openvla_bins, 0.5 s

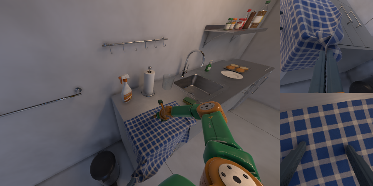R 139 188 718, -9 37 92, 98 -11 14, 78. L -34 424 442, 41 2 91, 10 99 -7, 2. Head -30 38. Camera 1516, 0 -79 -62

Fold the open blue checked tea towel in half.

128 128 128 128 128 128 250 128 128 128 128 128 128 9 128 128
